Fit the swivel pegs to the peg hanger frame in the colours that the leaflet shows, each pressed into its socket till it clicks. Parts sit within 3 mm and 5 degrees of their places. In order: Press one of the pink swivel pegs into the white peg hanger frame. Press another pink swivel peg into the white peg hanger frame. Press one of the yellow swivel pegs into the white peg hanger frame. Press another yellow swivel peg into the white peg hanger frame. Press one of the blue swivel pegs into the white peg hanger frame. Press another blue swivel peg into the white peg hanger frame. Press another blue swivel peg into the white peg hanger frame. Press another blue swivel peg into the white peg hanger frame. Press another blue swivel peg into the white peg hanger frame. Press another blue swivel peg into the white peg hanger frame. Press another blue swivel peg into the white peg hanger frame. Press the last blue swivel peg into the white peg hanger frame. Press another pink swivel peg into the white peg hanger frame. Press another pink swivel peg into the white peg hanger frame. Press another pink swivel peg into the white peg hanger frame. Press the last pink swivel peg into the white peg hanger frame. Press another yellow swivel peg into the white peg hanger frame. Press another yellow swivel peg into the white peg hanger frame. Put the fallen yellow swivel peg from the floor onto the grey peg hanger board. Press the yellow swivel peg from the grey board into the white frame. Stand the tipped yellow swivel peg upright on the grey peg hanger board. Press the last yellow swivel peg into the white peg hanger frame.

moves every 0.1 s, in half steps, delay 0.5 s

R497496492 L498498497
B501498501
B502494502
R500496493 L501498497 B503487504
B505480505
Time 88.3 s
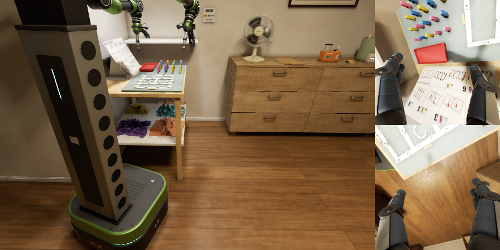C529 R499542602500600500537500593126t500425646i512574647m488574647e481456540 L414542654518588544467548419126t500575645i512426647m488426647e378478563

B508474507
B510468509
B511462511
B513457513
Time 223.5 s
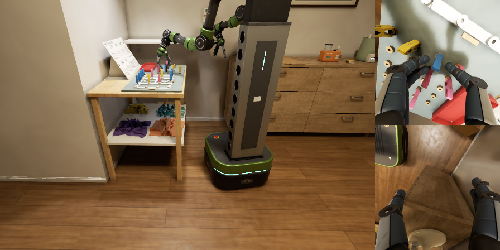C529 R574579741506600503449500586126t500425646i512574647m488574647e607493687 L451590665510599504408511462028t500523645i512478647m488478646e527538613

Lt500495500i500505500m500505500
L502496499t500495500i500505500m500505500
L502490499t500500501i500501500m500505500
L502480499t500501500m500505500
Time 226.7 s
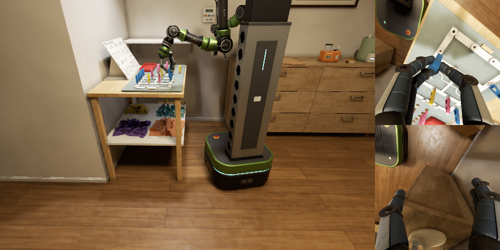C529 R574579741506600503449500586126t500425646i512574647m488574647e607492687 L467580580513599503411513455000t500509645i512487647m488496645e559539603

hold
L503504498
L502514499499502498500
L502522499498502497500
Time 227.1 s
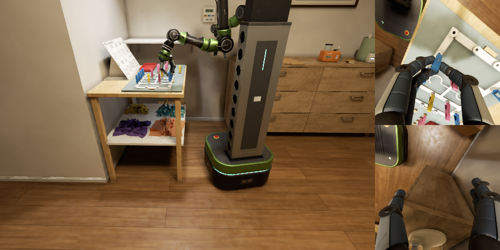C529 R574579741506600503449500586126t500425646i512574647m488574647e607492687 L467583580513599503411513455001t500509645i512487647m488496645e559539603

L501524497
L502524499
L502528499
L504526499i500514494
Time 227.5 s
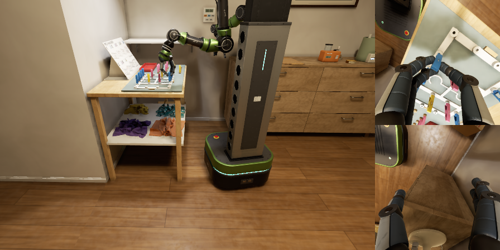C529 R574579741506600503449500586126t500425646i512574647m488574647e607492687 L467584580513599503411513455001t500510645i512487647m488496645e559539603

L504522499t500490496i500515494m500503499
Lt500489495i500516493m500504498
Lt500489495i500517493m500505498
hold
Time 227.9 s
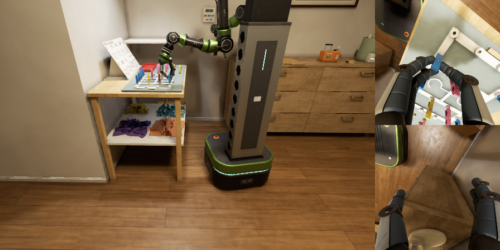C529 R574579741506600503449500586126t500425646i512574647m488574647e607492687 L467587580514599501411513456000t500509645i512487647m488496644e559539602

hold
L503508498t500495498i500509497m500502499
L503504498t500501500i500501500m500499500
L503502498t500501500i500499500m500498500
L503498501t500503500i500498500m500497500
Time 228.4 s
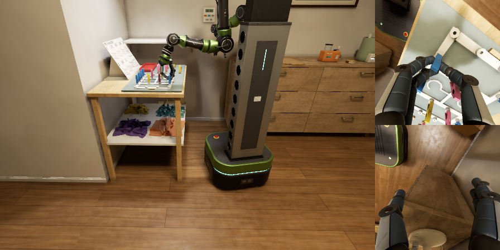C529 R575579741506600503449500586126t500425646i512574647m488574647e607492687 L467589580514599501411513456000t500508644i512487646m488497644e559539602

L503484501t500504500i500497500m500496500
L503466501t500509500i500492499m500488501
L501442502t500512501i500489500m500483502
L501428512t500510501i500493500
L495430542501502502500i500497500
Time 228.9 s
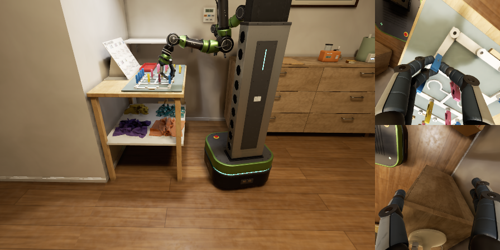C529 R574579741506600503449500586126t500425646i512574647m488574647e607492687 L467589580514599501411513456003t500511644i512485647m488495644e559539602

L492444576m500496501
L488466610
L488482630503502501500t500501500
L486492641503502501500
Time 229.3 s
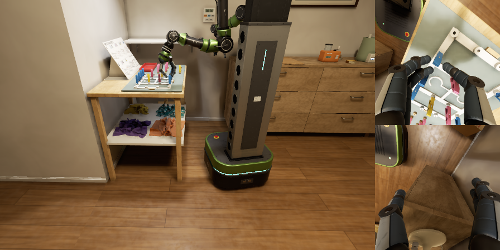C529 R574579741506600503449500586126t500425646i512574647m488574647e607492687 L467583580514599501411513456024t500520645i512477647m488483645e559539602

L485496644503502501500
L483498645503502501500
L485500644503502501500
L485500644504502502500
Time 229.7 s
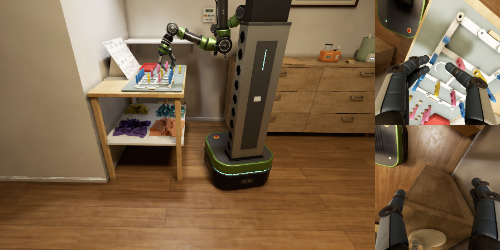C529 R574579741506600503449500586126t500425646i512574647m488574647e607492687 L465575593513599501411513457031t500524645i512476646m488477646e557539600

L485498644
L483498645504502502500
L483498645
L483498645503502501500
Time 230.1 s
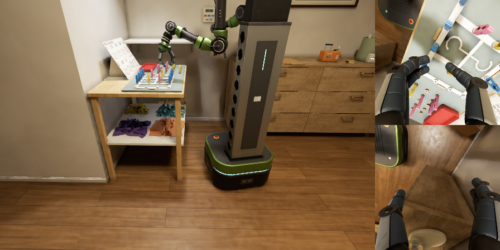C529 R574579741506600503449500586126t500425646i512574647m488574647e607492687 L462574617513599502410513458031t500525645i512476646m488477647e551540597

L486498646501502502500
L486498646501504502500
L485496644
L485496644504502502500
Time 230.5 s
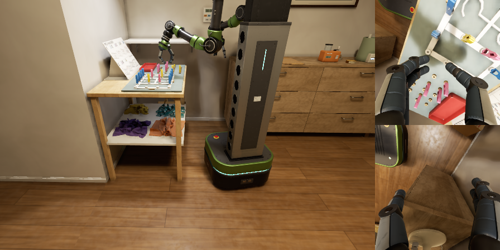C529 R574579741506600503449500586126t500425646i512574647m488574647e607493687 L459574644512599502409512459031t500525645i512476646m488477647e538540603

L485496644504502502500
L486500641504502502500
L487506636
L489524612
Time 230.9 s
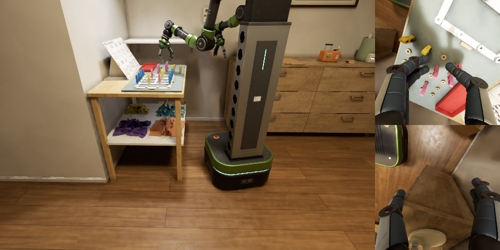C529 R574579741506600503449500586126t500425646i512574647m488574647e607493687 L456574668512599502409511461031t500525645i512476646m488477647e527538615

L492542583501502502500
L497560548
L500566522
L502556506
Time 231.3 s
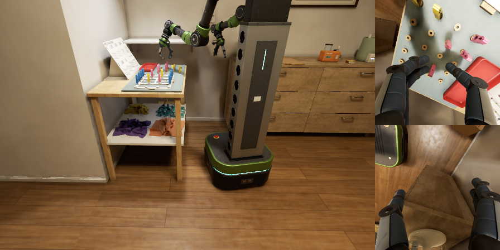C529 R574579742506600503449500586126t500425646i512574647m488574647e607493687 L453575691511599503408511462031t500525645i512476646m488477647e518531630

L502542499
L503524498
L503512498
hold
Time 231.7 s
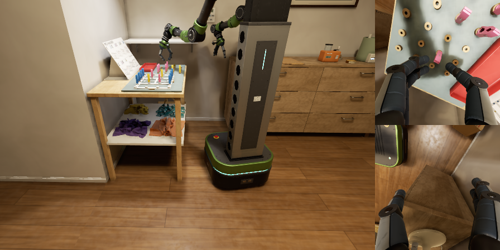C529 R574579742506600503449500586126t500425646i512574647m488574647e607493687 L452584703511599503408511463031t500525645i512476646m488477647e514527638

L502500499
hold
hold
hold
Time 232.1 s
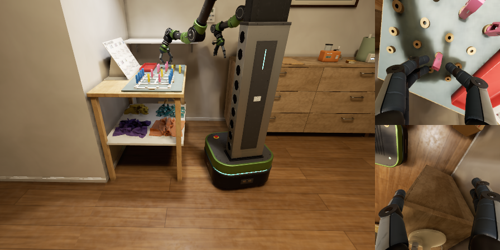C529 R574579742506600503449500586126t500425646i512574647m488574647e607493687 L452589703510599503408511463031t500525645i512476646m488477647e514527638

hold
Lt500497500i500504500m500504500
Lt500496500i500505500m500505500
Lt500496500m500505500
Lt500496500i500505500m500505500
Lt500496500i500505500m500505500
Lt500496500i500505500m500505500
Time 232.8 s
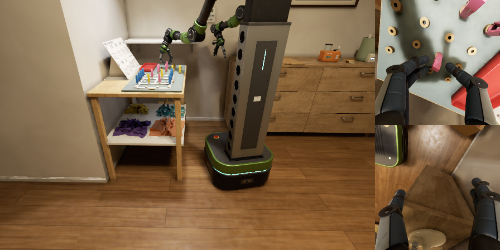C529 R574579742506600503449500586126t500425646i512574647m488574647e607493687 L452590703510599503408511463030t500524645i512477646m488477647e514527638

Lt500496500i500505500m500505500
L501496497t500496500i500505500m500505500
L501494497t500496500i500505500m500505500
L501490497t500496500i500505500m500505500
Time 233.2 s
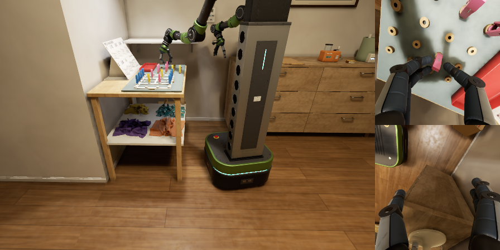C529 R574579742506600503449500586126t500425646i512574647m488574647e607493687 L452590703510599503408511463019t500519645i512483646m488483647e514527638

L502480499t500501500i500501500m500505500
L503464498m500505500
L503434498t500495498i500505498m500503498
L502408492t500488495i500509496m500506496
